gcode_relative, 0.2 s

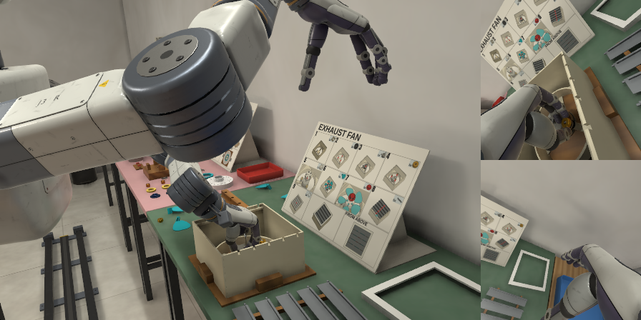R 623 -123 1260, 0 0 -100, 100 0 0, 96, tips 15 -12 123, 21 106 124, 4 106 125, -13 107 122, -28 104 102. L 471 82 865, 2 15 -99, -92 -38 -7, 13, tips 15 -32 125, 24 -61 126, 6 -59 125, -10 -40 66, -21 -39 60. Base. Camera 353 -762 1346, 14 95 -29, 98 -17 -8

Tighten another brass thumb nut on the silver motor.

T2 G91 G1 X-0.6 Y0.2 Z-0.7 A-0.9 B0.3 C-6.5 S9.7
T2 M100 (thumb) -0.1 -3.4 0.2
T2 M100 (index) 0.1 3.2 0.2
T2 M100 (middle) 0.0 -0.9 0.2
